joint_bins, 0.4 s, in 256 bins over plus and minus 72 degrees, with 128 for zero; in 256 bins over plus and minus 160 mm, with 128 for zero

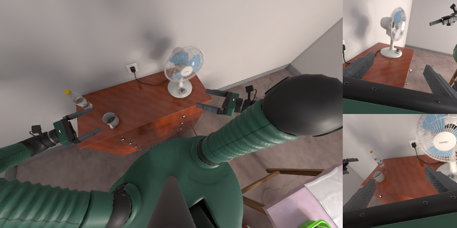R joints 82 3 -6 143 54 91 43, 278 -314 331, 79 52 -32, 47 -85 -24, 110. L joints 44 42 10 101 56 94 29, 456 209 277, 13 -98 -18, -99 -11 -10, 110. Torso joints 702. Base. Camera 85 -28 807, 37 -20 -91, -48 -88 0

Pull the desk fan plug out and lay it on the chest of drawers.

127 130 129 126 129 127 129 255 127 128 128 128 129 127 129 255 128 136 120 126
